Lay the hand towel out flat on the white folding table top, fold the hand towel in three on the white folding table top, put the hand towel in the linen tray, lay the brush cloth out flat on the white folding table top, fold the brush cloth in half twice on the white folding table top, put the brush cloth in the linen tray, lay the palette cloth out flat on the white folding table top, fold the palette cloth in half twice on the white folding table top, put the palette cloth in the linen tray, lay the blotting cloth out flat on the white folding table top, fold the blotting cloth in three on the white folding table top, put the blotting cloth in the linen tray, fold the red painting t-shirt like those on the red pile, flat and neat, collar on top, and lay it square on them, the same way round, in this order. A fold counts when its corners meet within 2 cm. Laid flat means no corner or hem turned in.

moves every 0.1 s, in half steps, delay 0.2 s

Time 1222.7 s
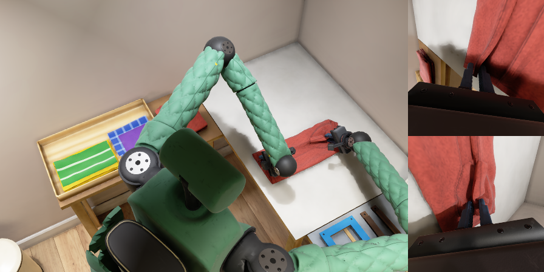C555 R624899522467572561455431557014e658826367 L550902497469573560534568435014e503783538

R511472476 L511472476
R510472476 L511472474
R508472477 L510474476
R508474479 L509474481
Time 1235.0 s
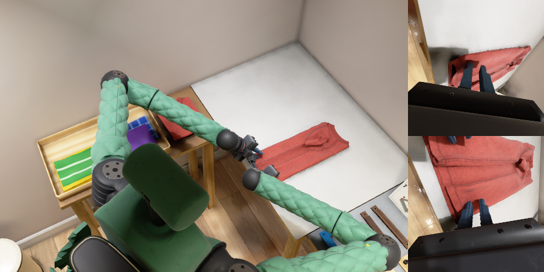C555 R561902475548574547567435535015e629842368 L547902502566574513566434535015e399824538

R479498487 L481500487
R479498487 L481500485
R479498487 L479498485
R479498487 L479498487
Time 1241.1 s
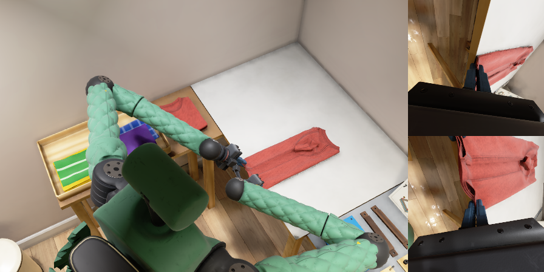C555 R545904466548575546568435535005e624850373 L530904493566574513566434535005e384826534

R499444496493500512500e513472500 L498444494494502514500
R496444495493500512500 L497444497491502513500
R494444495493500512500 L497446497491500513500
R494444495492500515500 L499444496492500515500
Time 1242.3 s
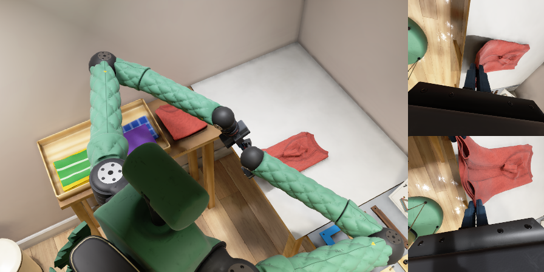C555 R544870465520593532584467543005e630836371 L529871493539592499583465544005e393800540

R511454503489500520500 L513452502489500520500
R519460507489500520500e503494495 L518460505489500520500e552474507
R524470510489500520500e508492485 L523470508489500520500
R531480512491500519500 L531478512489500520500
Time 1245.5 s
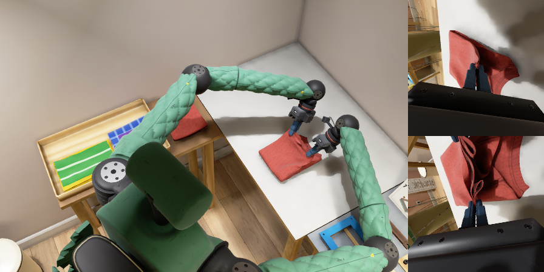C555 R596887491445583493575553539005e627846368 L582888519463584459575552540005e479808528

hold
R499498502 L499500502
R499496502
hold
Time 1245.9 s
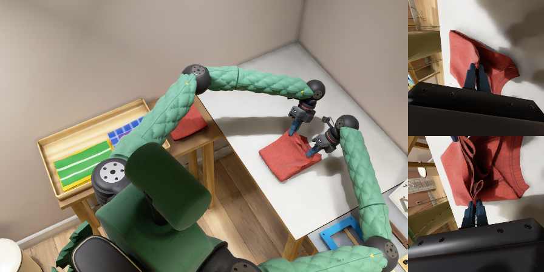C555 R596887491445583493575553539005e627846367 L582888519463584459575553540005e479808528

hold
hold
hold
R505504503499500502500 L503502503499500502500
R512512505497500503500 L508508506
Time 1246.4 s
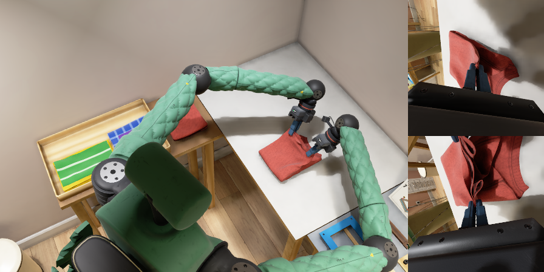C555 R596887492445583493575553539005e627846368 L582888519463584459575552540005e479808528

R515516508497500505500 L512510507499500504500
R515514508 L515508508499500504500
R515512508499500502500 L514508506
R512512507499500502500 L511510507499500502500
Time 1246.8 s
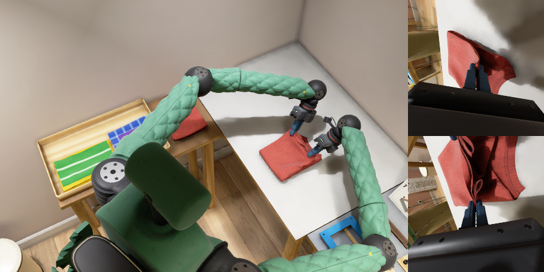C555 R599889493443582492574556538005e626847369 L584889520462582459574554539005e483809526

R513512509497500503500 L511510507497502503500
R513512509497500503500 L511512509497502505500
R512514507499500502500 L513512509499500504500
R512516507499500502500 L512512507499500504500
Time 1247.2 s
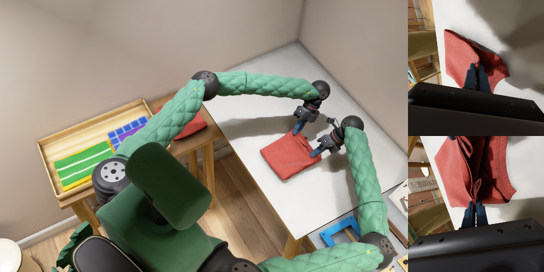C555 R602893495441580491573558537005e625847372 L587892522459581457573557538005e488812522

R512514507499500502500 L512514507499500502500
R511514507499500502500 L510516505499500502500
R511514507499500502500 L506516507499500502500
R509514508499500502500e484498536 L506512505499500504500
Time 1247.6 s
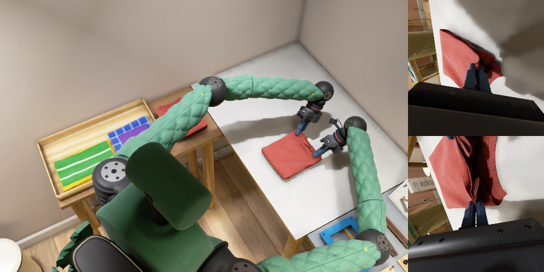C555 R606897496439579490571560537005e623848375 L591895524457579456571559537005e495815518

R506508505499500502500 L503506503
hold
hold
hold
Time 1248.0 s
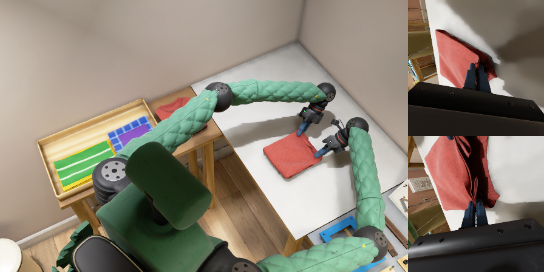C555 R608900498437577489570562536005e622848377 L593899525455577455570562537005e500817513

hold
hold
R498496501
hold
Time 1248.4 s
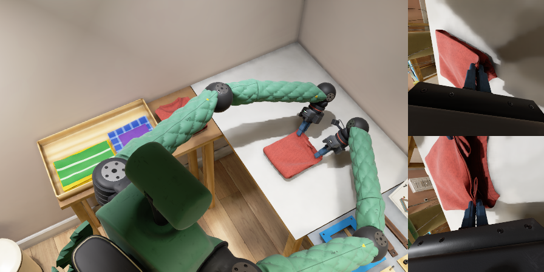C555 R608900498437577489570562536005e622848377 L593898525455578456570561537005e500817513

R496494499
hold
hold
R493500498 L493498496
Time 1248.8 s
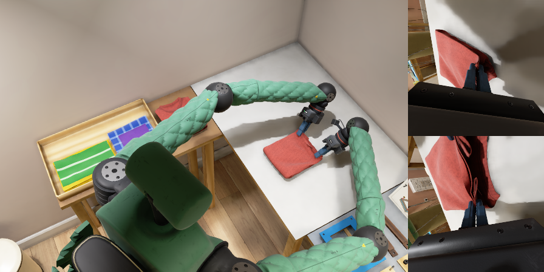C555 R608900498437577489570562536005e622848377 L593899525455578456570561537005e500817513

R490500495 L492500494
R488500493 L492500494
R488500493 L492500494
hold
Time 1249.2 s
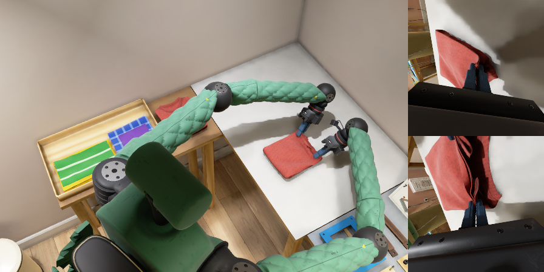C555 R607900497437577489570562536005e622849377 L592899525455578456570561537005e499817514

hold
hold
hold
R498496499500500500514 L496496499500500500514
R496494499500500500510 L496494499500500500510
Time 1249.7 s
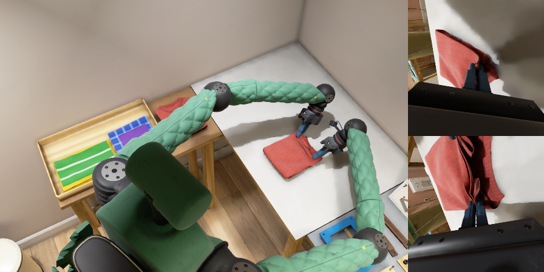C555 R606901497437577489570562536005e622849376 L592899524455578456570561537005e499818514

L498492499
R498492501 L498492499499500498500
R505490503501500498500 L502490501501500496500
R510486505503500495500 L506488507503500495500
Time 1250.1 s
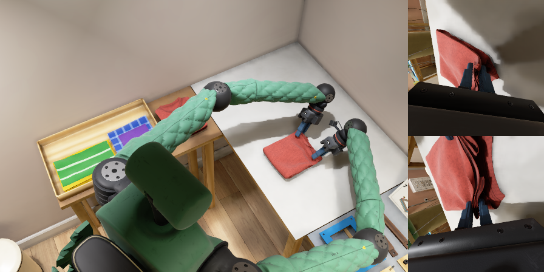C555 R606900497437577489570562536015e622849376 L592899524455578456570561537015e499817514

R514484504504500493500 L511486509504500493500
R516482506503500491500 L511484509504500493500
R516482506505500490500 L511482509505500490500
R514480504505500490500 L511480509505500488500
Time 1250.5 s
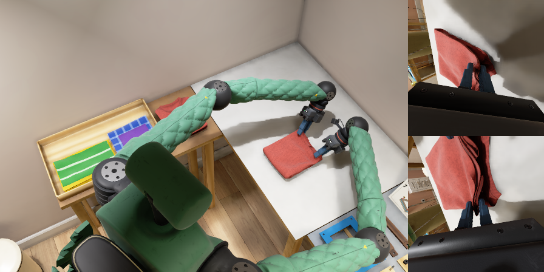C555 R608898498440579491572559537015e623848376 L594897526459580457572557538015e499816515

R513476502508500485500 L509474510508500485500
R512470505511500480500 L509470510509500483500
R512468505510500478500 L510466512511500480500
R510468505509500481500 L509468508511500480500
